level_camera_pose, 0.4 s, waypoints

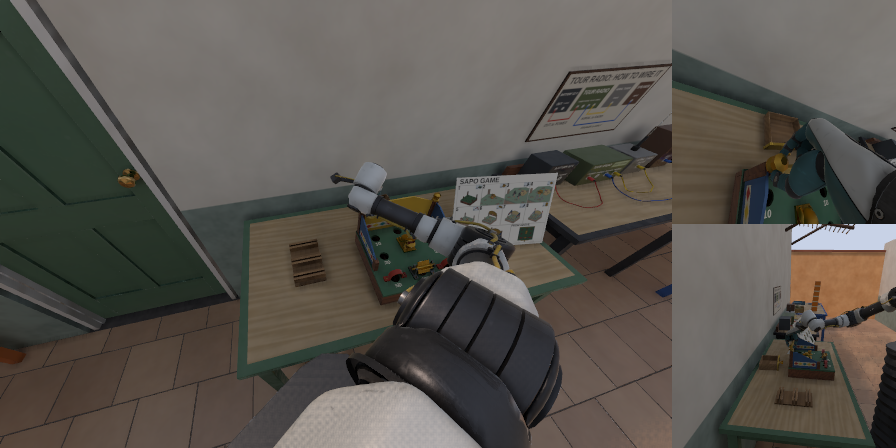R 101 551 621, 0 100 0, 20 0 98, 12, tips 15 27 124, 15 64 125, 6 45 62, -11 43 56, -22 42 51. Base. Head -46 46. Camera 772, 0 72 69, 100 0 0
R525638405500600500520500598012t500500500i500500500m500500500r500500500l500500500 B500500500 E500500

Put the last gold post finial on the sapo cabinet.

R524638405500600500521500598000t501517495i502484495m500500501r501499500l501500500
